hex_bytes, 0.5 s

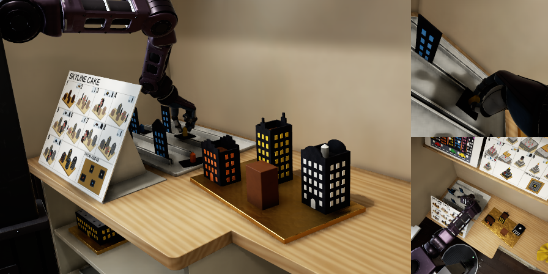R -98 416 1383, 0 100 0, 81 0 58, 13, tips 13 27 104, 20 52 105, 5 52 105, -8 33 54, -18 33 49. Base. Camera 486, -2 31 95, 100 8 0

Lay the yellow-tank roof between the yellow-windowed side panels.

81A8102FD7F37EFA39DD3800800800800800800800800800800800800800800800800800800
